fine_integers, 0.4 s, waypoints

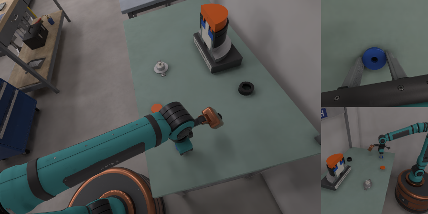R 567 81 15, 0 0 -100, -1 100 0, 47. Base. Camera 530 -109 635, 4 53 -84, 91 -36 -19
56681,8125,1507,125,-31378,19,4678,0,0,0

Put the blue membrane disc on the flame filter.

56902,9097,5610,123,-31379,18,4048,10,0,0
